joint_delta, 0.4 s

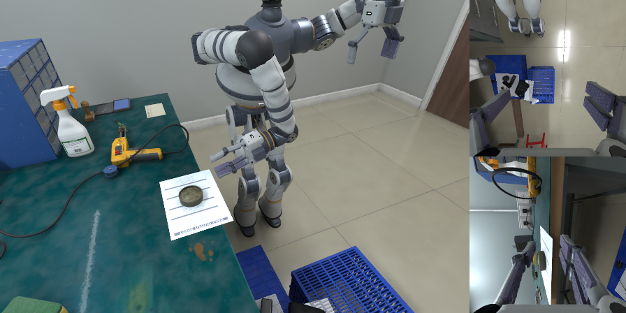R joints 124 -6 25 106 -78 -98 94, 327 -295 17, 0 -97 -25, 0 25 -97, 44. L joints 160 41 71 107 -51 -95 62, 343 168 259, 0 0 -100, 0 100 0, 120. Torso joints 394. Camera 910 -444 480, -76 26 -59, 35 94 -4

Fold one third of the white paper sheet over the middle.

R543536467559470537500500 L499500500500500500500500
